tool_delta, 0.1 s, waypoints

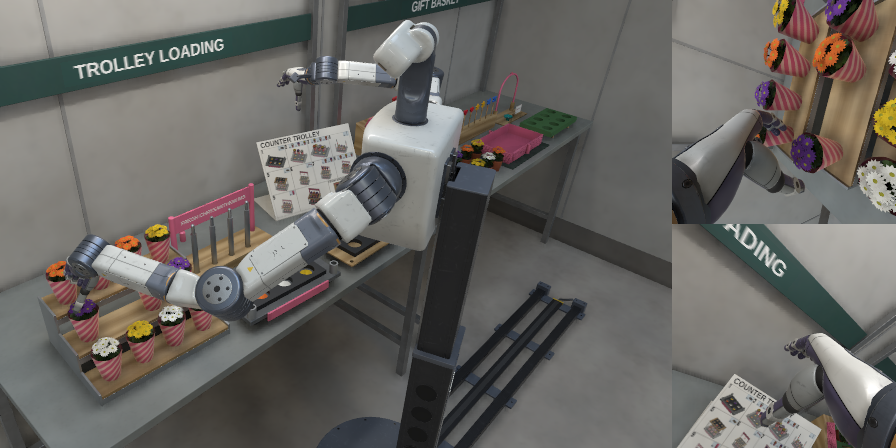R -120 646 1829, -26 90 33, -56 -43 71, 96, tips 15 -12 123, 21 106 124, 4 106 125, -13 107 122, -28 104 102. L -569 905 1060, -41 91 -9, 21 0 -98, 81, tips 15 2 124, 24 -95 125, 7 -95 125, -10 -41 66, -22 -39 60. Base. Camera 1132, 3 53 85, 100 -6 0

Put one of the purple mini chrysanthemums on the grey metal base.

R500500501 L515498535500500500501t500501500i500500500m500500500r500500500l500500500 B500500500
